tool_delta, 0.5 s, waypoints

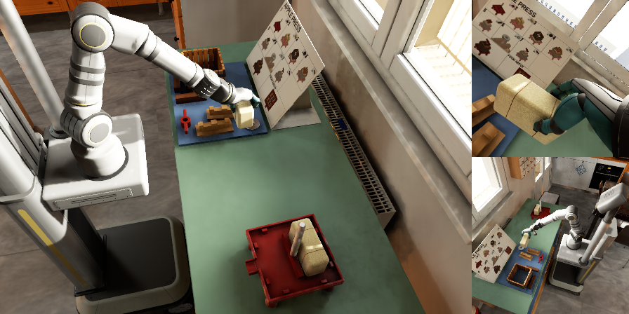R 31 827 871, 5 97 24, 96 -11 26, 47, tips 12 9 105, 18 68 105, 3 68 105. Base. Camera 987, 1 78 63, 100 -1 0

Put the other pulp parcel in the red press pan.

R302441435502507501485t504536490i499478495m500487497
